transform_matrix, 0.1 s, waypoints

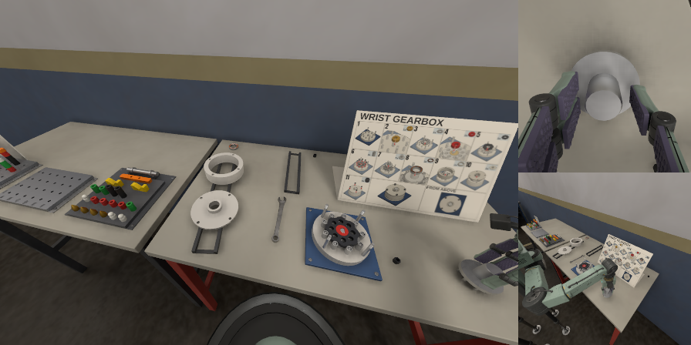R 488 -470 57, 0 0 -100, -85 52 0, 48. Base. Head 12 42. Camera 238 17 487, 73 15 -67, 21 -98 0
matrix: -0.521 -0.854 0.002 0.488 -0.854 0.521 0.000 -0.470 -0.001 -0.001 -1.000 0.057; gripper: 0.048
base: 0.000 0.000 0.000
head: 0.210 0.735

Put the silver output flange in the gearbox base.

matrix: -0.522 -0.853 0.004 0.489 -0.853 0.522 -0.004 -0.470 0.001 -0.005 -1.000 0.057; gripper: 0.020
base: -0.001 0.000 0.000
head: 0.212 0.735
